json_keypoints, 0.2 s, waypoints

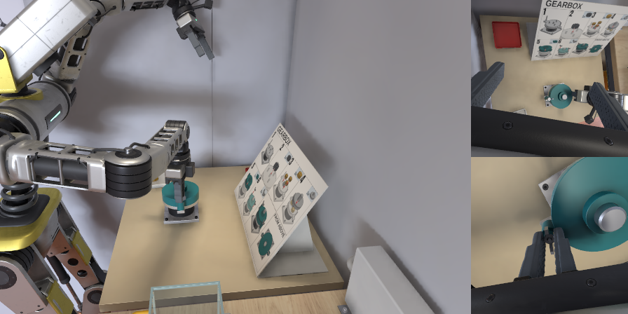R 423 -24 103, 0 0 -100, 25 97 0, 13. L 520 241 475, 45 -36 -81, -32 -92 24, 110. Base. Camera 455 -898 655, 13 89 -43, 99 -14 3
{"right": {"points": [423.1, -23.5, 222.7, 419.2, -39.7, 102.7, 427.5, -8.0, 102.7]}, "left": {"points": [465.2, 284.4, 572.2, 499.0, 181.0, 489.8, 540.0, 300.5, 459.2]}, "base": [0.0, 0.0, 0.000]}

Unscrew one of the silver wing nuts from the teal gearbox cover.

{"right": {"points": [424.1, -23.4, 223.7, 421.8, -33.4, 103.7, 426.9, -14.1, 103.7]}, "left": {"points": [464.9, 284.7, 571.9, 498.6, 181.3, 489.5, 539.7, 300.8, 458.9]}, "base": [-0.1, 0.0, 0.000]}
